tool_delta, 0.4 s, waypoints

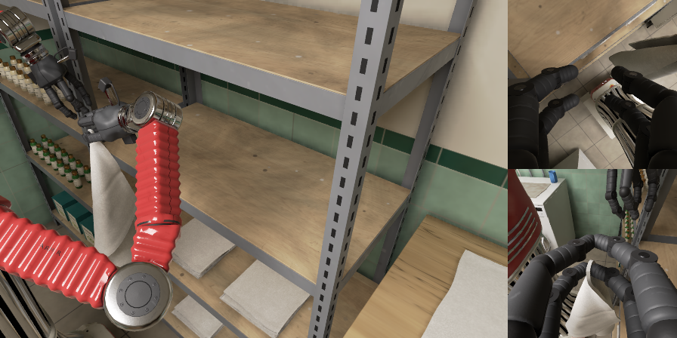R -376 397 733, -81 35 47, 50 0 87, 0, tips 18 -2 147, 18 7 148, -18 3 145, -18 -10 149. L -475 435 902, 42 91 4, 19 -4 -98, 34, tips 18 27 147, 18 -23 147, -18 -23 147, -18 23 147. Camera 1580, 0 58 82, 100 0 0

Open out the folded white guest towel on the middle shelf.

R454517548528495489500t500531477i500456464m500460469r500548463 L500495503495511518487t500491497i500510497m500510497r500490497
